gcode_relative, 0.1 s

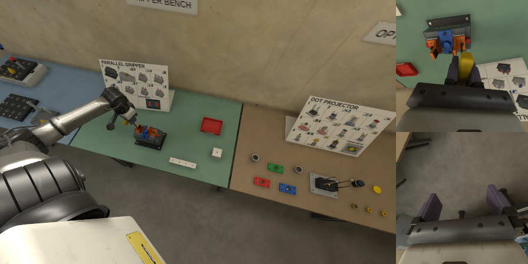R 367 -456 409, 0 0 -100, 0 -100 0, 94. L 257 581 227, 0 0 -100, -23 97 0, 17. Base. Head 45 64. Camera 204 44 941, 31 31 -90, 71 -71 0

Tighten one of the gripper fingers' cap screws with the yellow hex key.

T2 G91 G1 X0.4 Y-0.3 Z0.4 A-0.2 B-0.2 C13.1 S7.7
